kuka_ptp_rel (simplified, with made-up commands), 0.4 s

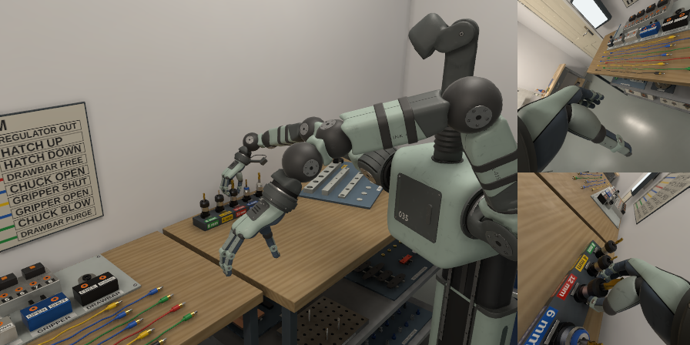R joints 143 75 -34 39 -37 -55 -55, 349 -716 946, 1 1 -100, 99 17 1, 28, tips 13 19 104, 20 60 105, 5 59 104, -8 34 55. L joints 153 1 31 91 32 -25 0, 570 71 1155, 0 0 -100, -100 0 0, 81, tips 13 10 103, 18 -89 104, 3 -89 105, -11 -90 102. Torso joints 743. Base. Camera 804 720 1579, -34 -87 -35, -93 37 -3

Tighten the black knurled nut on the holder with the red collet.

R: PTP_REL {A1 6.14, A2 -18.05, A3 -20.88, A4 29.25, A5 6.53, A6 34.10, A7 22.22}
R: GRIP(11.0)
R: SET_thumb({thumb_x 0.9, thumb_y 7.2, thumb_z -1.9})
R: SET_index({index_x -1.2, index_y -6.4, index_z -1.3})
R: SET_middle({middle_x -0.5, middle_y -4.8, middle_z -1.0})
R: SET_ring({ring_x 0.0, ring_y 0.0, ring_z -1.4})
L: PTP_REL {A1 -0.09, A2 -0.01, A3 -0.04, A4 -0.11, A5 -0.02, A6 -0.03, A7 -0.05}
